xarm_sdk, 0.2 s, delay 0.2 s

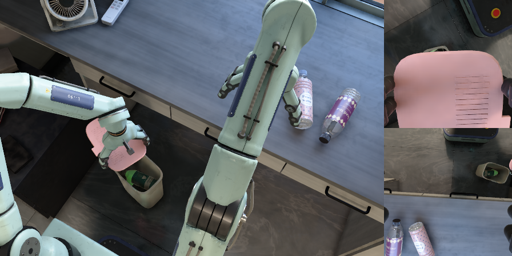R 617 -174 1172, 0 0 -100, 0 100 0, 152, tips 0 -92 177, 15 90 178, -15 90 178. L 485 196 740, 0 2 -100, -91 40 1, 140, tips 0 82 177, 15 -78 179, -15 -82 178. Camera 134 -243 1940, 40 21 -89, 48 -88 1
right.set_servo_cartesian([617.0, -174.0, 1172.3, 180.0, 0.1, 180.0])
right.set_gripper_position(850)
right.move_thumb(0.0, -91.8, 176.7)
right.move_index(15.2, 90.1, 178.2)
right.move_middle(-15.2, 90.1, 178.2)
left.set_servo_cartesian([485.3, 195.5, 740.1, 179.5, 0.8, -113.8])
left.set_gripper_position(780)
left.move_thumb(0.0, 82.2, 177.0)
left.move_index(15.2, -78.3, 179.0)
left.move_middle(-15.2, -81.8, 178.1)

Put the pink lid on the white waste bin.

right.set_servo_cartesian([616.8, -174.2, 1172.4, 180.0, 0.1, 180.0])
left.set_servo_cartesian([507.3, 196.7, 642.4, 179.8, 1.3, -109.6])
left.set_gripper_position(698)
left.move_thumb(0.0, 51.2, 181.0)
left.move_index(15.2, -58.8, 182.0)
left.move_middle(-15.2, -55.0, 182.0)
